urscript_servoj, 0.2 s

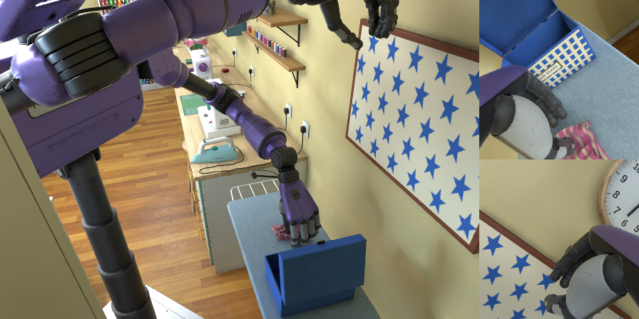R joints 113 -21 -85 52 65 -43 47, 789 508 1717, 37 37 -85, 60 60 53, 31, tips 26 54 218, 37 110 219, 7 110 219, -22 111 213, -48 114 191. L joints 9 54 -33 101 60 -44 -19, 618 441 906, 0 3 -100, -74 68 2, 41, tips 26 -48 218, 37 -118 219, 7 -113 219, -21 -113 213, -48 -117 191. Torso joints 788. Camera 1003 -496 1944, -47 70 -54, 85 52 -6
servoj([1.9763, -0.3644, -1.4883, 0.9146, 1.1285, -0.7569, 0.8256]) # right
rq_move(208) # right
set_thumb([0.026, 0.054, 0.218]) # right
set_index([0.037, 0.110, 0.219]) # right
set_middle([0.007, 0.110, 0.219]) # right
set_ring([-0.022, 0.111, 0.213]) # right
set_little([-0.048, 0.114, 0.191]) # right
servoj([0.1637, 0.9381, -0.5808, 1.7642, 1.0457, -0.7683, -0.3353]) # left
rq_move(193) # left
set_thumb([0.026, -0.048, 0.218]) # left
set_index([0.037, -0.118, 0.219]) # left
set_middle([0.007, -0.113, 0.219]) # left
set_ring([-0.021, -0.113, 0.213]) # left
set_little([-0.048, -0.117, 0.191]) # left
set_torso([0.788])

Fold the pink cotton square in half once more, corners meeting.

servoj([1.9765, -0.3650, -1.4881, 0.9137, 1.1289, -0.7570, 0.8250]) # right
set_thumb([0.026, 0.053, 0.218]) # right
set_middle([0.007, 0.111, 0.219]) # right
set_ring([-0.022, 0.110, 0.213]) # right
servoj([0.1668, 0.9382, -0.5798, 1.7701, 1.0429, -0.7737, -0.3291]) # left
rq_move(201) # left
set_thumb([0.026, -0.050, 0.218]) # left
set_index([0.037, -0.112, 0.220]) # left
set_ring([-0.021, -0.114, 0.213]) # left
